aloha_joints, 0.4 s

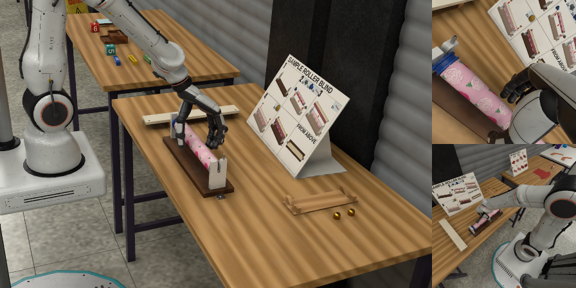R joints -6 1 135 -42 24 24, 503 5 80, -17 -23 -96, 98 3 -18, 77, tips 21 17 177, 30 115 179, 5 115 178, -18 116 173, -39 119 155. Torso joints 504. Base. Camera -97 -1379 879, 38 79 -47, 91 -41 5
[-0.107, 0.015, 2.359, -0.740, 0.427, 0.427, 0.56, 0.021, 0.017, 0.177, 0.030, 0.115, 0.179, 0.005, 0.115, 0.178, -0.018, 0.116, 0.173, -0.039, 0.119, 0.155, 0.504, 0.000, 0.000, 0.000]

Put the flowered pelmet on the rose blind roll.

[-0.173, 0.011, 2.241, -0.709, 0.628, 0.409, 0.56, 0.021, 0.017, 0.177, 0.030, 0.116, 0.179, 0.006, 0.115, 0.178, -0.018, 0.116, 0.173, -0.039, 0.119, 0.155, 0.504, 0.000, 0.000, 0.000]
